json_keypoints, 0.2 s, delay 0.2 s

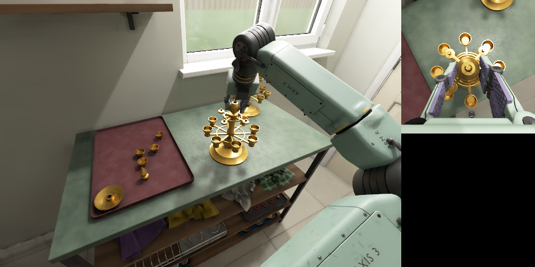R 772 -128 232, 47 -3 -88, -6 -100 0, 41. Base. Camera 242 -1 522, 79 -1 -62, -1 -100 0
{"arm": {"points": [714.9, -124.5, 337.7, 773.5, -97.1, 232.1, 770.0, -158.1, 232.0]}, "base": [0.0, 0.0, 0.000]}

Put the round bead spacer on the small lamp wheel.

{"arm": {"points": [715.4, -124.5, 330.5, 773.6, -101.7, 224.9, 770.7, -152.9, 224.7]}, "base": [0.0, 0.1, 0.000]}
